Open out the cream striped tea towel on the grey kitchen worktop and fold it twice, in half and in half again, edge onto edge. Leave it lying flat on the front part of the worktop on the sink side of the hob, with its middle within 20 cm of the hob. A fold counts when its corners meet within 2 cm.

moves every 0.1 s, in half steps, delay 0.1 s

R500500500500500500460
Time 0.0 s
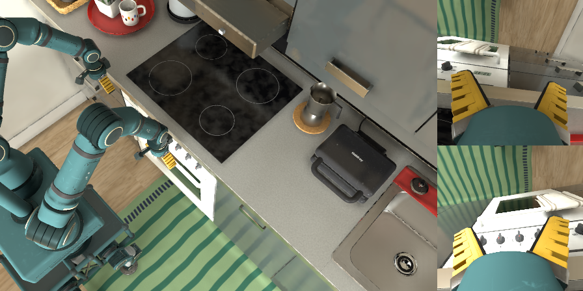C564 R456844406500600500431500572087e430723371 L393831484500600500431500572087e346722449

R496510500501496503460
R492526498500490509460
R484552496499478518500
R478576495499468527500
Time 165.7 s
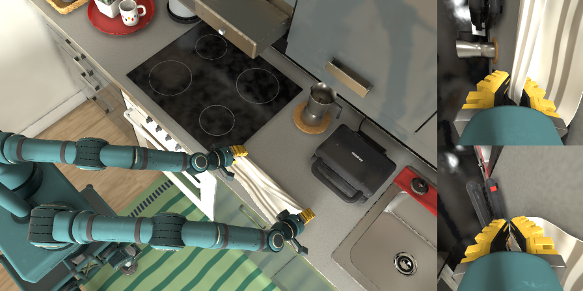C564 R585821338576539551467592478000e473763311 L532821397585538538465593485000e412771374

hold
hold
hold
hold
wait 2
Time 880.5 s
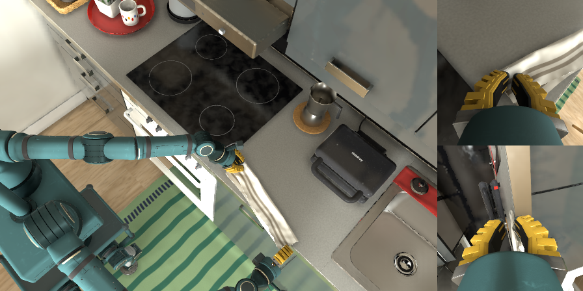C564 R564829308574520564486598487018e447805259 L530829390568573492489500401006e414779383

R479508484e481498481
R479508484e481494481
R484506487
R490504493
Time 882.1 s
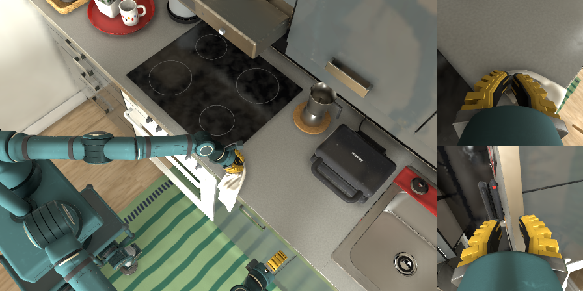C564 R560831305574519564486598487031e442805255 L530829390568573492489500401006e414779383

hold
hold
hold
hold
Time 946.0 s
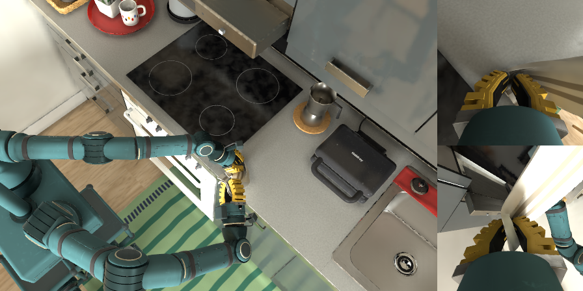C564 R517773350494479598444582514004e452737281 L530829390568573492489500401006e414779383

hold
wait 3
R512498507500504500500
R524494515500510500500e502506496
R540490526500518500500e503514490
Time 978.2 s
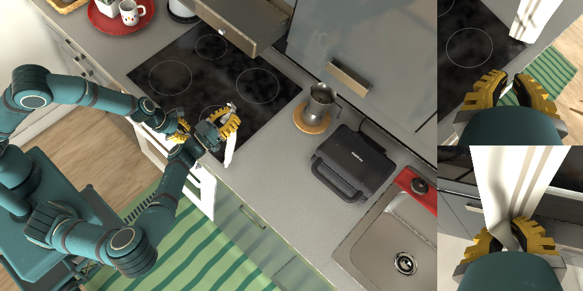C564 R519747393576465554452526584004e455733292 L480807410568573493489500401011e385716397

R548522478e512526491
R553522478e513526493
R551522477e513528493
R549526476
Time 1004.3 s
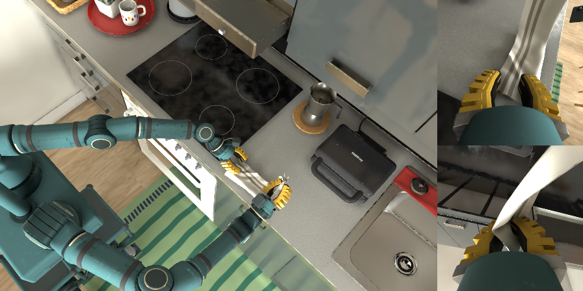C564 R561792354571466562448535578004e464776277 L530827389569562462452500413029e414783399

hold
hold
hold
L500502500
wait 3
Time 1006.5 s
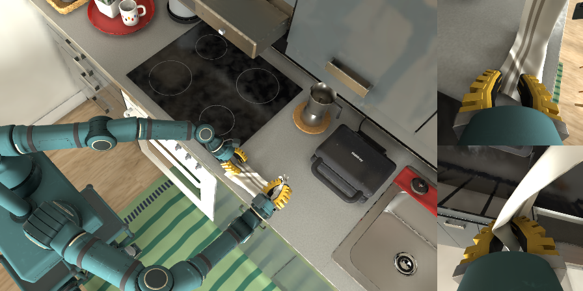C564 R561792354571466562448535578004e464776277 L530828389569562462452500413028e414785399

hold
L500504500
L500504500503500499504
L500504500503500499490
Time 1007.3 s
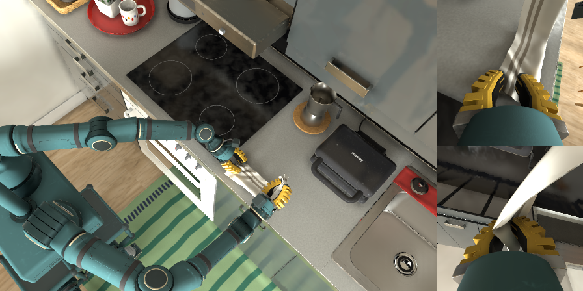C564 R561792354571466562448535578004e464776277 L530829389569561461451500413021e413785399

hold
L503504499500500500492
L502504501500500500492
L502504501501500498508
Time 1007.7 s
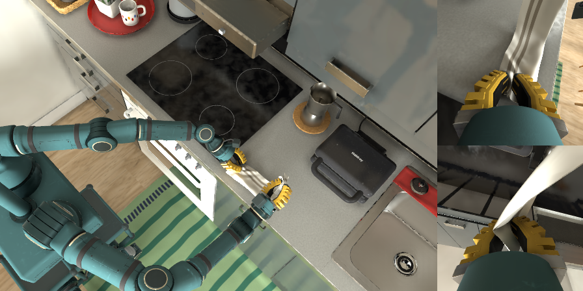C564 R561792354571466562448535578004e464776277 L530829389569561461451500413007e414787398

L500504500
hold
hold
hold
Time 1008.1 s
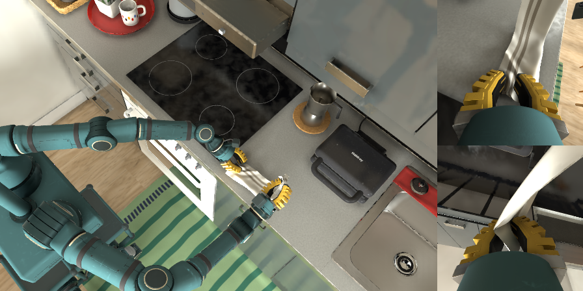C564 R561792354571466562448535578004e464776277 L530829389569561461451500413017e413786399

hold
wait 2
L501504498502500501493
hold
hold
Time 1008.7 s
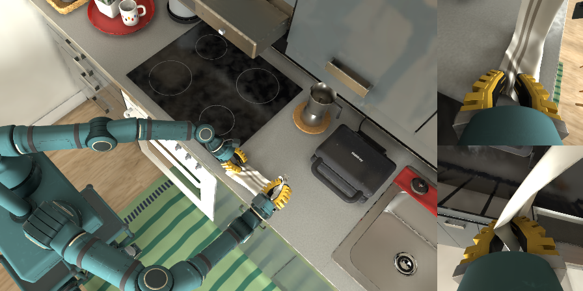C564 R561792354571466562448535578004e464776277 L530828389569561462451500413017e414786399

L500504500500500500504
L500504500500500500490
L500504500500500500494
L500504500500500500497
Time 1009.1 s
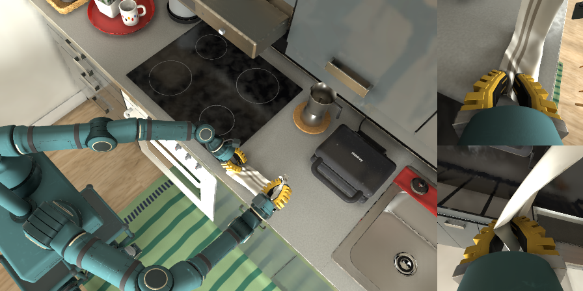C564 R561792354571466562448535578004e464776277 L530829389569561461451500413012e414786398

hold
hold
L503504499
hold
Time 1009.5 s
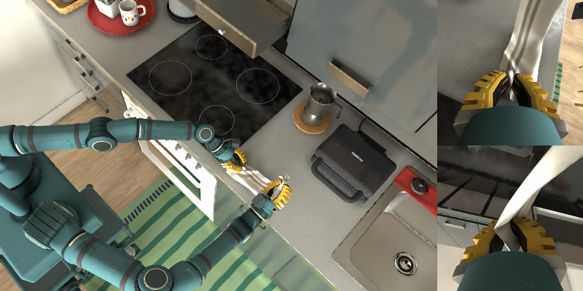C564 R561792354571466562448535578004e464776277 L530828389569561461451500413009e413786399

hold
hold
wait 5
L500502500
L498500499
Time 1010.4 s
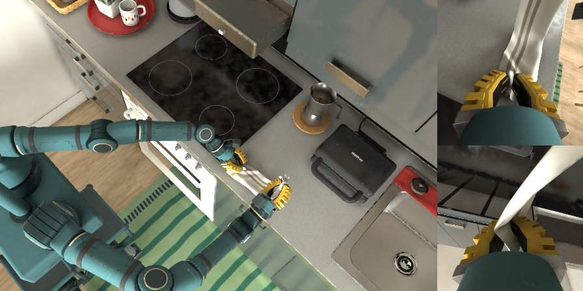C564 R561792354571466562448535578004e464776277 L530829389569561461451500413009e413789398

L497498501
L497494501
L499492502
L500492500
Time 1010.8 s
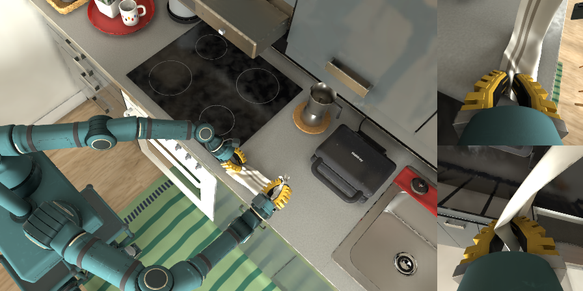C564 R561792354571466562448535578004e464776277 L530828389569561461451500413009e414784399

hold
hold
hold
L500496500
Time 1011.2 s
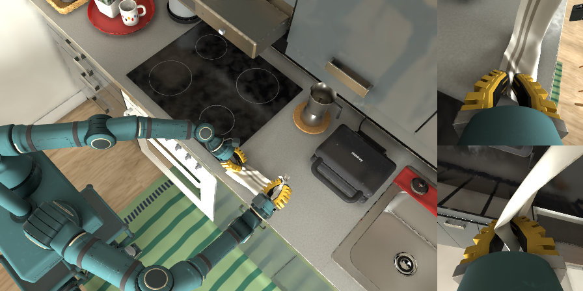C564 R561792354571466562448535578004e464776277 L530827389569561461451500413009e413783399

L498494499
L496492498
L496492498
L498492499
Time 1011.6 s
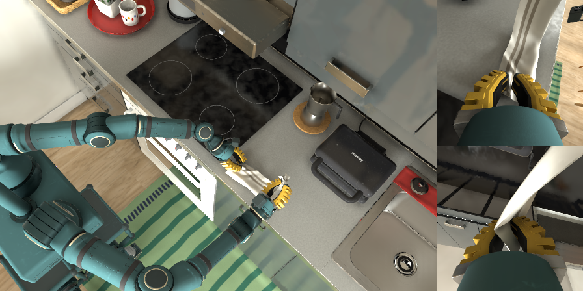C564 R561792354571466562448535578004e464776277 L529826389569561461451500413009e413780399

L498494499
hold
hold
hold
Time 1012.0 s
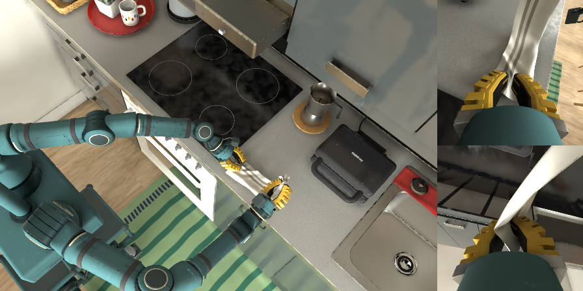C564 R561792354571466562448535578004e464776277 L529825388569561461451500413009e413777399

L497500496501492503500
L494500494503484506500
L490500490504476509500
L489502492504474509500
L492506494503480506500
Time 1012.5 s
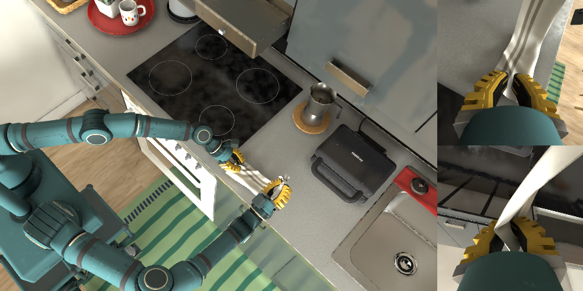C564 R561792354571466562448535578004e464776277 L528825387570564469460500408009e413770397

L495508497503488504500
L496508498
hold
hold
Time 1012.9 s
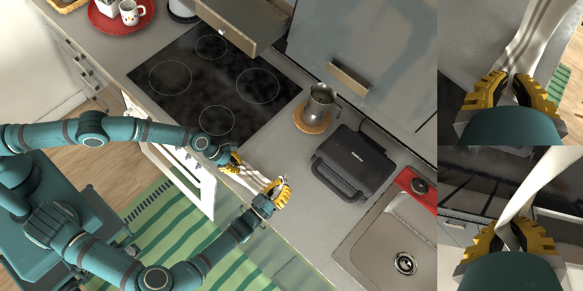C564 R561792354571466562448535578004e464776277 L527826387571567477469500405009e413766393

hold
L500502500
L500504500
L500508500
L500510500
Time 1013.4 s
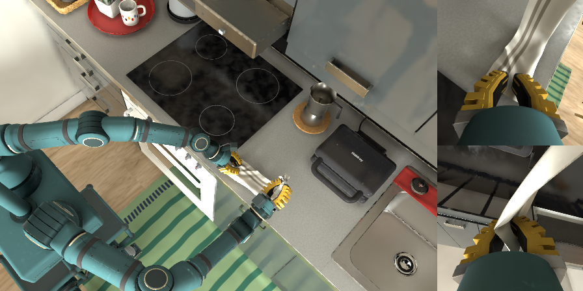C564 R561792354571466562448535578004e464776277 L527827386571567477469500405009e413766393

L500512500
L500510500
L500512500
L500500500
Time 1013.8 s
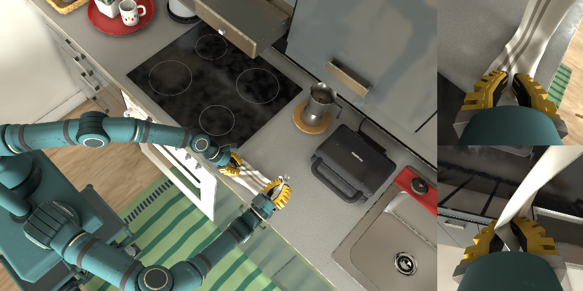C564 R561792354571466562448535578004e464776277 L527828386571567477469500405009e413767393

hold
hold
hold
hold
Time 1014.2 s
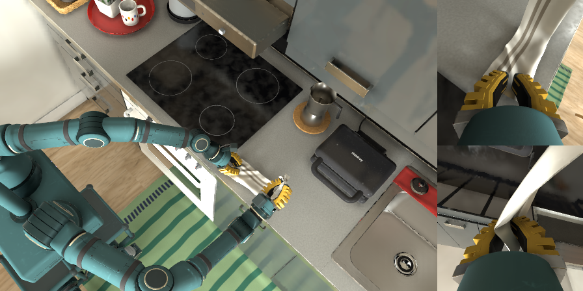C564 R561792354571466562448535578004e464776277 L527828386571567477469500405009e413767393

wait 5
R499500502 L499502502
R495500504 L494502506
R489500508 L488502509498500499500
R485500510 L484502512
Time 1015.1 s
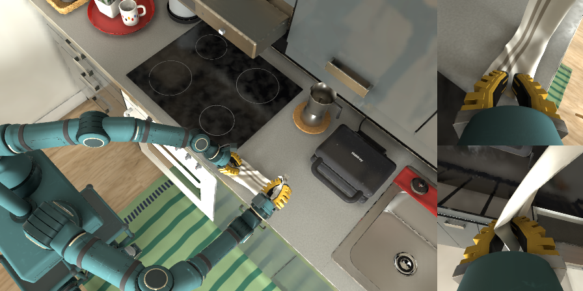C564 R561792354571466562448535578004e464776276 L526828387571567477469500405009e413767393

R485500510 L482502513
R485500510 L482500513
R488500509 L484498512
R492500507 L490492506
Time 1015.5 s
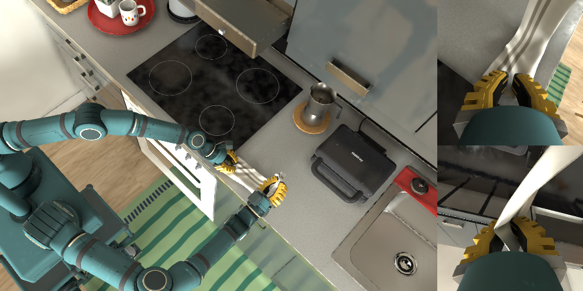C564 R558792356571466562448535578004e463776275 L523828389571566477469500405009e411761397

L495486504
L499484502
L499486502
hold
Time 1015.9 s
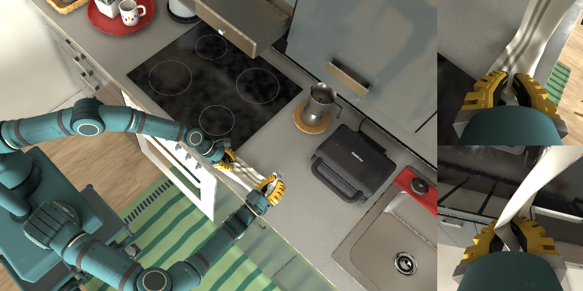C564 R557792357571466562448535578004e463776275 L521826390571567477469500405009e410758398

hold
hold
hold
L498498504500496500515
L497496505500490500500
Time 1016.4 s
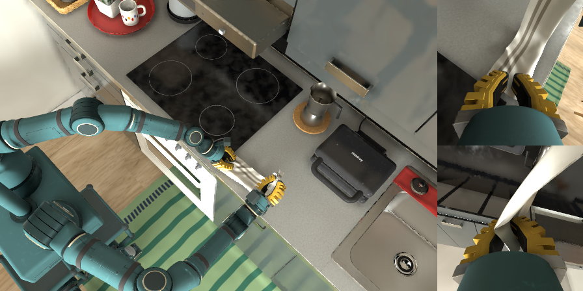C564 R557792357571466562448535578004e463776275 L521825390571567477469500405009e410758398

L497490510501482498500
L493488512499476497500
L493486517499472497500
L492486519501470498500
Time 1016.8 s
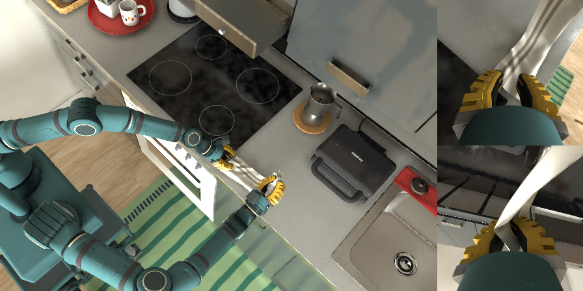C564 R557792357571466562448535578004e463776275 L520824392574566485480500402025e409754396

L493486517501470498500
L492486514499474497500
L493490512501480498500
L497492510501486498500
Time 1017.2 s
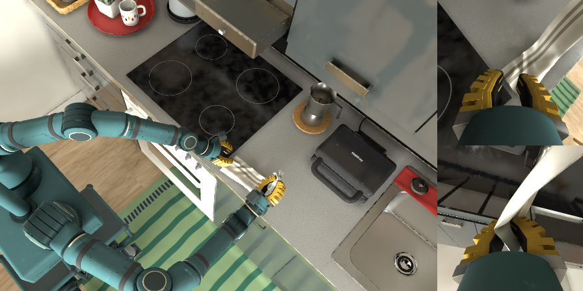C564 R557792357571466562448535578004e463776275 L519821396576565500500500400025e408749389

L498498504500492500500
hold
hold
hold
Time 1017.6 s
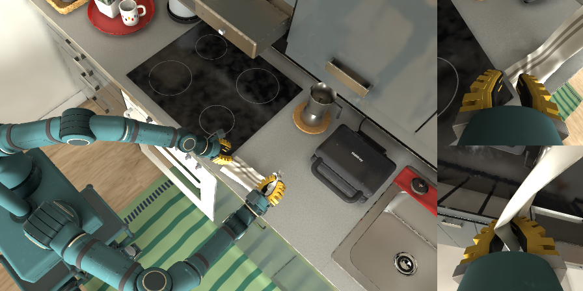C564 R557792357571466562448535578004e463776275 L518820397577564505507499400025e407748385

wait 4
L505502498500498500500
L511504497501494498500
L520506493501490498500
L526508494501486498500
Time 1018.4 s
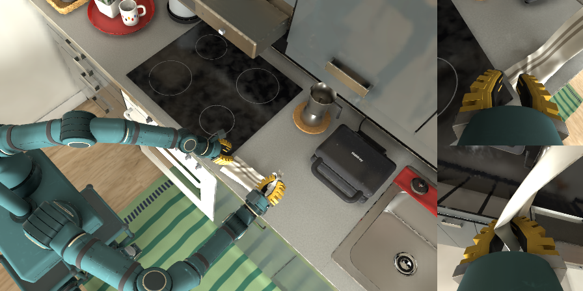C564 R557792357571466562448535578004e463776275 L519820397577564506508500400025e408750382

L530510491500486496500
L530510491500486496500
L529512493500486496500
L523514492501490498500
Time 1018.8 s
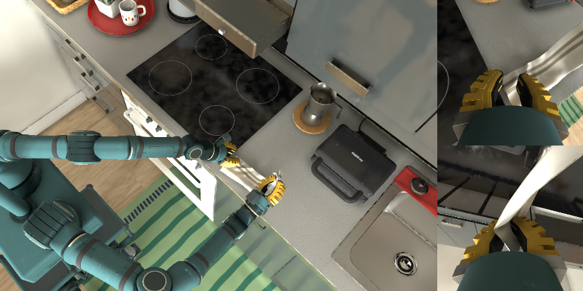C564 R557792357571466562448535578004e463776275 L525822395577562514518500402025e410761372

L516516495
L512516499
L509514500
L505510498
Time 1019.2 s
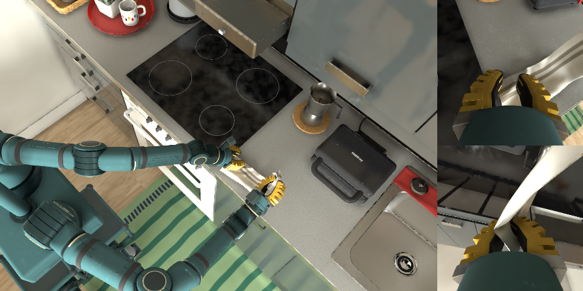C564 R557792357571466562448535578004e463776275 L529825394577562517522500402025e412771370

hold
hold
hold
L500502500
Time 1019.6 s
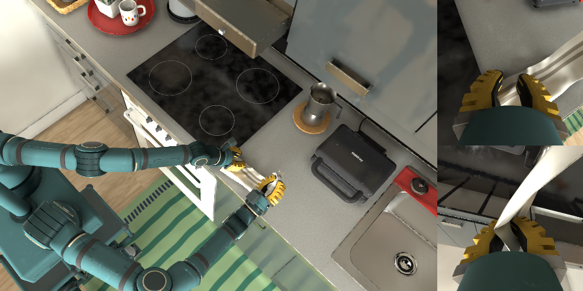C564 R557792357571466562448535578004e463776275 L529826394577562517522500402025e412773370

L500504500500502500500
L500504500500504500500
L499502502500504500500
hold
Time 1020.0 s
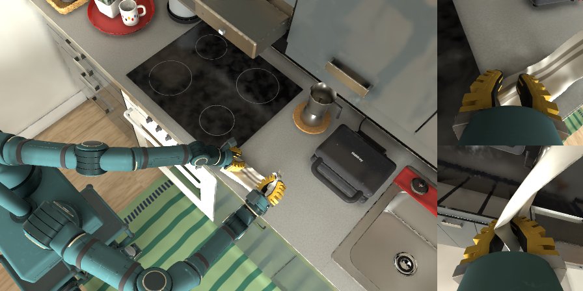C564 R557792357571466562448535578004e463776275 L530827394577562516520500402025e412773371

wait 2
L500502500
L500504500
L500506500
L500508500
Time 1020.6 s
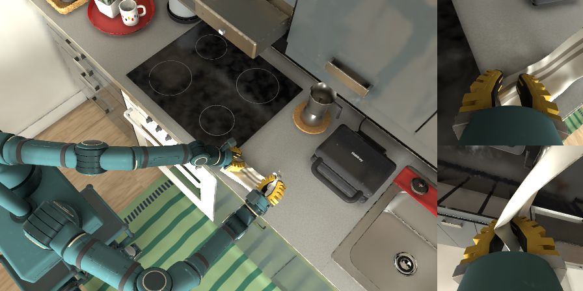C564 R557792357571466562448535578004e463776275 L529828394577562515520500402025e412773371

L500510500
L500510500
L500500500500500500497
hold
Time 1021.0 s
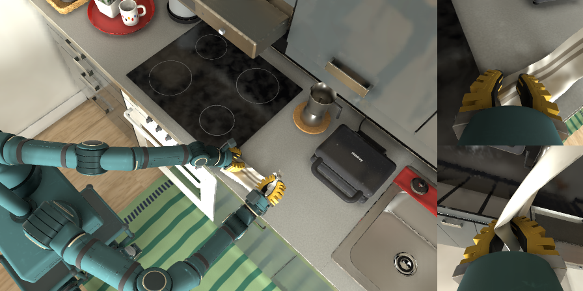C564 R556792357571466562448535578004e463776275 L529829394577561515520500402025e412774372

hold
hold
hold
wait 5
L502502501500502500494
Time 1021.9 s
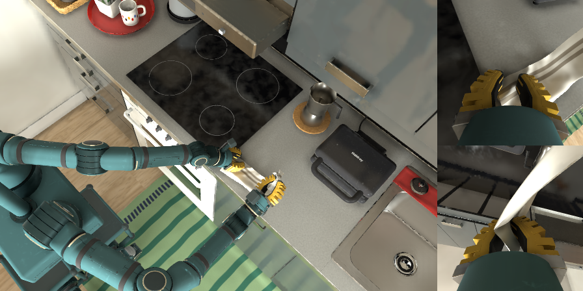C564 R557792357571466562448535578004e463776275 L529828394577562516520500402024e412773371

hold
L501502498500500500490
L501502494
L501502494500500500494
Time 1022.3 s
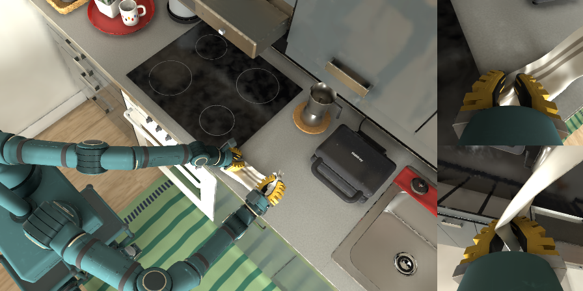C564 R557792357571466562448535578004e463776275 L530829394577562515519500402016e412774372

L503504495
L502504496502500501496
L503504495
L502504496500500500497
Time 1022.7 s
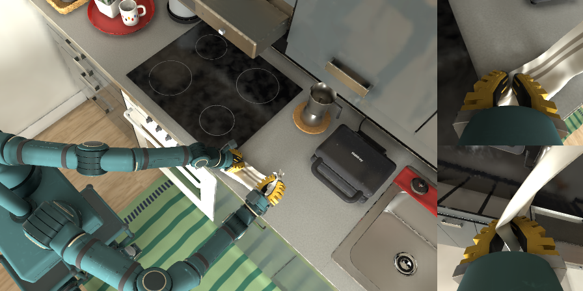C564 R556792357571466562448535578004e463776275 L530829393577562515519500402009e412775371

L503504495500500500500
L502506496
hold
L501506498
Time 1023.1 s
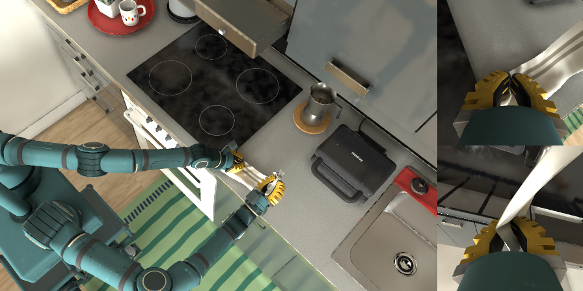C564 R556792357571466562448535578004e463777275 L530829392578561515519500402003e413776371

L501506498500500500496
hold
L500504500502500501506
hold
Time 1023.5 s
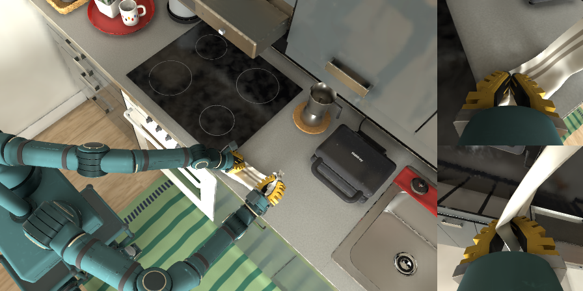C564 R556792357571466562448535578004e463777275 L531829391578561515519500402000e413776371

hold
hold
hold
hold
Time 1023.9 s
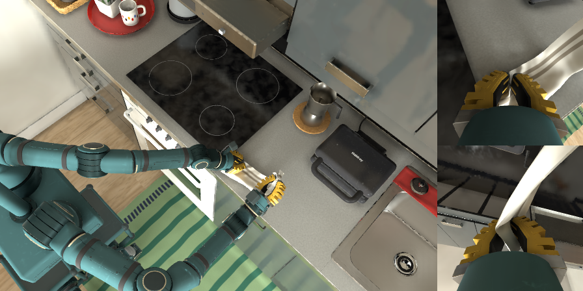C564 R556792357571466562448535578004e463776275 L531829391578561515519500402005e412776371

hold
hold
L499502502
L497498501499502502500
L497492501
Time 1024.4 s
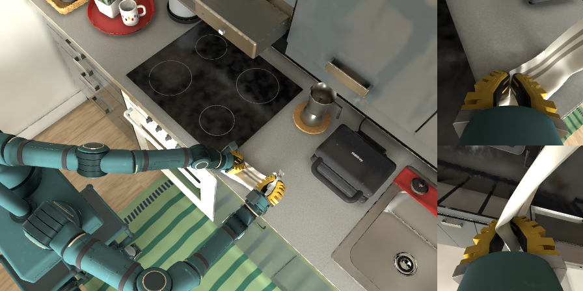C564 R557792357571466562448535578004e463776275 L530828391578561515519500402005e412776371

L497486501500504500500
L496484498
L494484499
L495484497
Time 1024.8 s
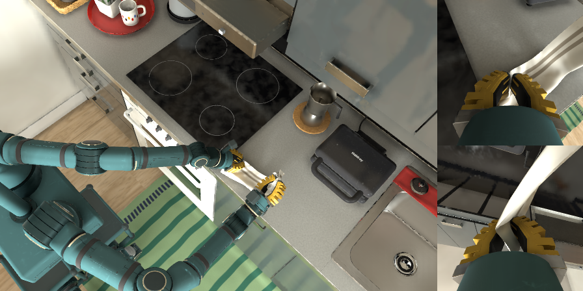C564 R557792357571466562448535578004e463776275 L530826391578562513517500401004e412772371

L495484497
L495488497
L496490500
hold
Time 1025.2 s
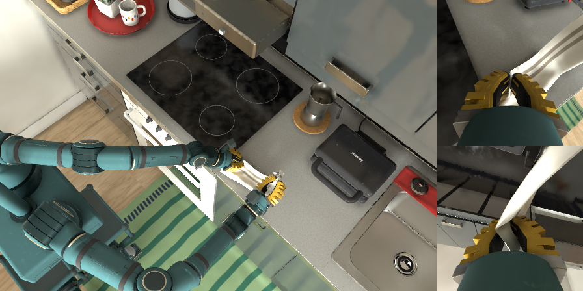C564 R557792357571466562448535578004e463776275 L529823391578562513517500401004e411768370

hold
hold
hold
L496502498
L493502496
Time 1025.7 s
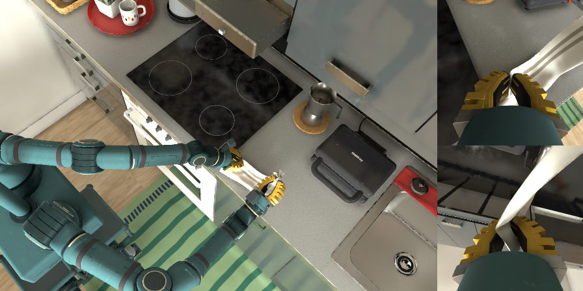C564 R557792357571466562448535578004e463777275 L528823391578562513517500401004e411767370

L490502493
L490502493
L489504492
L489506492
